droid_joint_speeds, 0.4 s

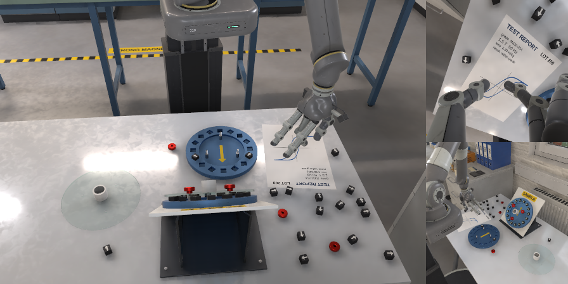R joints -25 51 18 117 134 -22 -17, 412 299 823, 3 0 -100, 31 -95 1, 29, tips 0 -27 176, 30 123 158, 0 25 178, -30 124 157. Torso joints 860. Base. Camera 1176 -184 1600, -71 15 -69, 20 98 1

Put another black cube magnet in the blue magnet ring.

[-0.13, 0.24, 0.18, -0.51, 0.39, -0.48, 0.21, 0.81, 0.000, 0.000, 0.000, 0.000, 0.000, 0.000, 0.000, 0.000, 0.000, 0.000, 0.000, 0.000, 0.000, 0.000, 0.000, 0.000]
